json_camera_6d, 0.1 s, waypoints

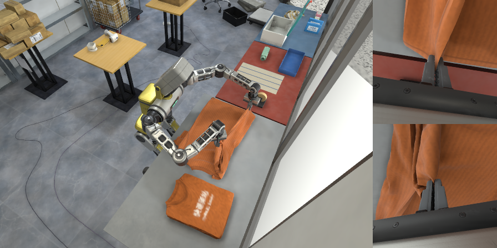R 198 126 1522, 4 55 84, -99 16 -5, 3. L 485 -122 1773, 2 62 79, -83 -42 35, 4. Base. Camera 1391, 1 -60 -80
{"right": {"position": [0.198, 0.126, 1.522], "rotation": [0.161, 0.823, -0.544, -0.986, 0.158, -0.053], "gripper": 0.003}, "left": {"position": [0.485, -0.122, 1.773], "rotation": [-0.552, 0.662, -0.507, -0.834, -0.425, 0.353], "gripper": 0.004}, "base": [0.000, 0.000, 0.000]}

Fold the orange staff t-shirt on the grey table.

{"right": {"position": [0.196, 0.131, 1.546], "rotation": [0.155, 0.824, -0.544, -0.987, 0.153, -0.051], "gripper": 0.002}, "left": {"position": [0.473, -0.121, 1.786], "rotation": [-0.552, 0.661, -0.508, -0.834, -0.425, 0.352], "gripper": 0.000}, "base": [0.000, 0.000, 0.000]}
